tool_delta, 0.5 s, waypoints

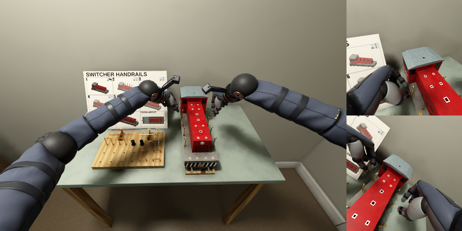R 179 402 494, -5 100 5, -2 -5 100, 4, tips 15 32 125, 16 60 125, 6 43 74, -10 40 66, -21 39 59. L 18 431 554, 51 86 2, 7 -3 -100, 3, tips 15 -33 125, 16 -60 125, 6 -44 71, -10 -41 63, -22 -40 57. Base. Camera 1376, 0 65 76, 100 0 0

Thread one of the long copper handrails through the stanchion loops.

R500500500t500500499i500500500m500500499r500500500l500500500 L449527474501475503501t501500500i500499500m500500503r500501503l501501502 B500500500
